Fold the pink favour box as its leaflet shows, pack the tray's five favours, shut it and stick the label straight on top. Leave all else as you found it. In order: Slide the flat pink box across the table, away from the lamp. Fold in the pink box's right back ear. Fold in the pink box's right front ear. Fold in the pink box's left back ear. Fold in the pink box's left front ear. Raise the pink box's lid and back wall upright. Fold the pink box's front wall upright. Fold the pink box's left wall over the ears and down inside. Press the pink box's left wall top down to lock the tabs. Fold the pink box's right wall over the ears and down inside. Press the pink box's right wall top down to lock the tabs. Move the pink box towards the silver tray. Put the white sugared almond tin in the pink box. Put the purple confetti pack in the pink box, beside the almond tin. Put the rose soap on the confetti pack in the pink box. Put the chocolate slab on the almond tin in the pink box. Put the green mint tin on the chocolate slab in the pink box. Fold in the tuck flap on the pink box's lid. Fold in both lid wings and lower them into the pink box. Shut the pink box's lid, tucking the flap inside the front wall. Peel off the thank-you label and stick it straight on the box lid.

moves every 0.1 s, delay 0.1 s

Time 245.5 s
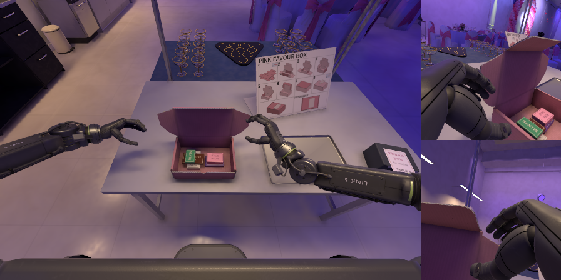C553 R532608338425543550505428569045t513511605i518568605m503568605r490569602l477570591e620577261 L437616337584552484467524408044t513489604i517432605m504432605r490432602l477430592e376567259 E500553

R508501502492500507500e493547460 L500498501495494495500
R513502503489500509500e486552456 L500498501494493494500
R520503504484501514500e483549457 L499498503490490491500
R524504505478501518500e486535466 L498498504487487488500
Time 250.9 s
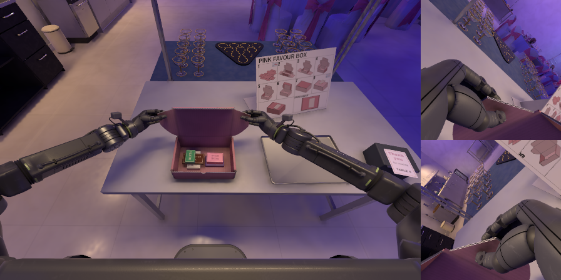C553 R531614359404506526527525593011t513526605i518550605m503550605r490551602l477550591e610591267 L455614361597506522523474406008t513472605i517453606m504451606r490450602l477441592e384581268 E500553

Ri500494500m500495500r500495500l500501500 Lt500500499m500506499r500505500l500506500
Rt500500499i500494500m500495500r500495500 Lt501489496i500506498m500502499r500502499l500509500
R500499498500501499500t500508497i500497498m500499499r500494500l500499500 L501499498500499500500t502477491i499510496m500502498r500503499l500513500
R499499494500505498500t501518493i499493496m500498498r500497499l500499500e498511491 L503498494501495501500t503471487i499513494m500504497r500503499
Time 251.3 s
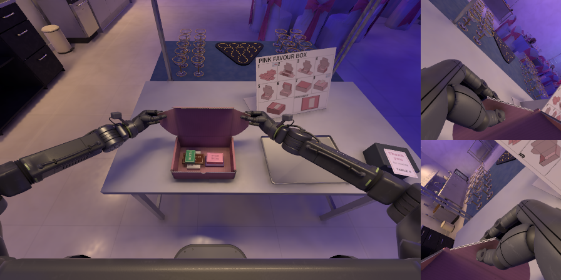C553 R531614359404506526527525593003t513528605i518544606m503544605r489546603l477550592e610591267 L455614361597506522523474406001t513471605i517459605m504456605r490454603l477448592e384581268 E500553

R498499488500511497500t503527489i499490494m501496497r501495498e494523482 L505498488500490503500r500503499l501504499
R496499483500515496500t503526489m501495497r501494497l500498500e489534474 L506497482500485504500i500514493m500505497r501503499l503506498
R494498479500519495500t503523490i499487494m501494497e481541470 L506497478500481505500r501503499
R490498477500522495500m500493496e473544471 L506498477500477506500i499516492l502504499
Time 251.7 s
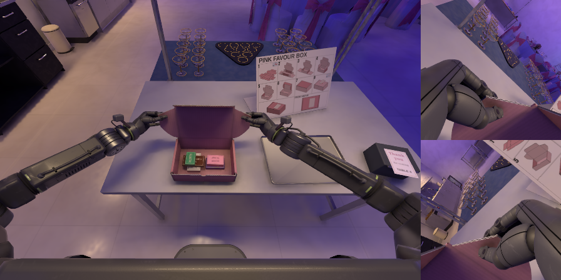C553 R531613356408510537539524589000t513534604i518543605m504545605r489545603l477548592e608599259 L457614357594509532533476409000t513467604i516458605m503456604r490455602l476454593e387595256 E500553

R487499478500524495500t502521490i498486493l500498499 L506499478500474506500t503476488i500516492m501505498e558577448
R485500479500525495500 L507500478500473506500
R484501480500525495500 L509502479500472506500
R482502481500525494500t501523489i496488494m500495498 L512503480500473506500
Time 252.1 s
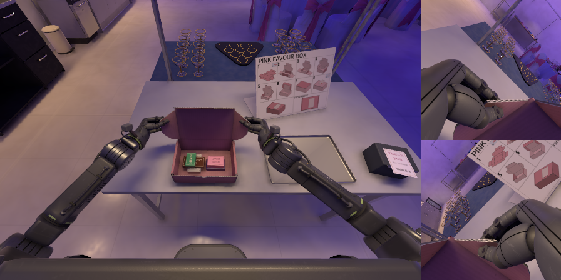C553 R528613351422516560562520576000t514532604i520542604m504544604r489544602l477546591e597613252 L459613352581516556558480421000t513468604i517458605m504456604r490455602l477456593e405618242 E500553

R479504483500525494500e445536490 L514504482500473506500
R477504485499525494500e439533492 L516504485499473506500e581529477
R475504487499525495500e428532488 L518505488499474506500e571520486
R475505489499523495500t501525488i494490496r501495498e423528482 L519506491499476505500e555512494
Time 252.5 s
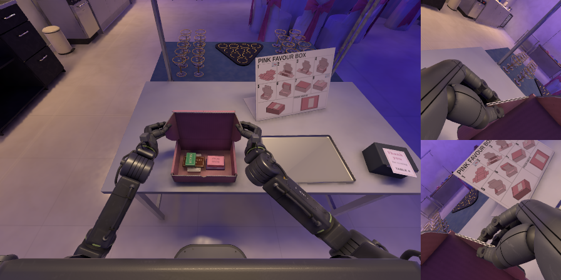C553 R525614347440520577580515558000t515532604i522542604m503545605r489544603l477546591e584622250 L461614347563520575578485439000t514468604i517458605m504456604r490455602l477456592e424627235 E500553

R478510487499517496500e435520476 L517510489499481504500t502474487i499514493m500505497r500503498l500502499e535506495
R483515484499511497500 L514514487500486503500e516502494
R488520481i500484493 L510518485e498500491
R492523481 L507522484e487498489
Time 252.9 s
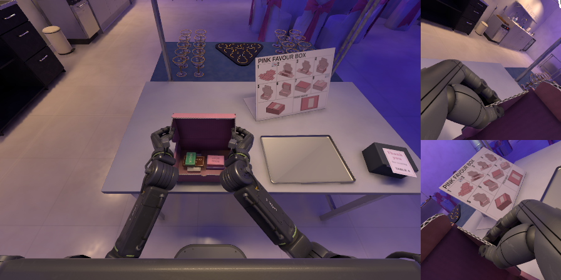C553 R521616342462523590593509537001t514535603i515548606m503549606r489547604l477546591e562629242 L465616343540523589592490461000t514467604i517456605m504455605r490455602l477458591e438630232 E500553

R493526482 L505525485e487498486
R494526484 L504527486e491497483
R495525485 L504528486e495498482
R496525486 L504528487t503476489r500503499e497497483
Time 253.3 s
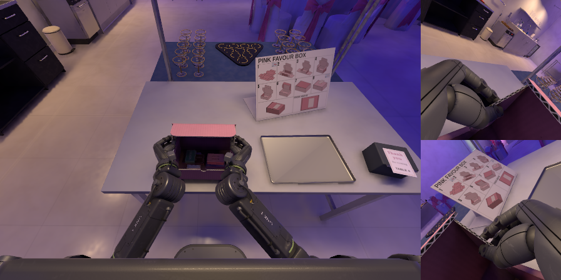C553 R520622336464523590593509535000t514535603i521548606m503549606r489547604l477546591e563630236 L466621337538523590592491463000t513466604i517455606m504454605r490455602l477458591e435629227 E500553

R496526487 L504528488
R496524490 L504526491
R496518495 L503519495
hold
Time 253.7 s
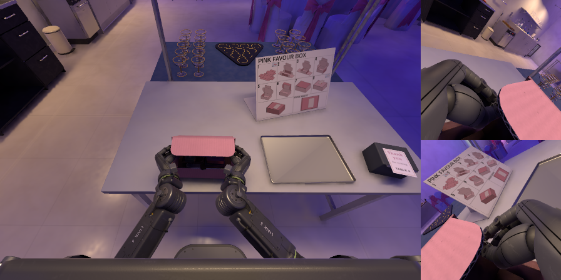C553 R520630331463523590593509535000t512535603i521548606m503548606r489546604l477546591e565629231 L466630332538523590593491463000t513466604i517454606m504454605r489455602l478459591e434628221 E500553

Rt505522489i496483492 L503506500
hold
L503503501
hold
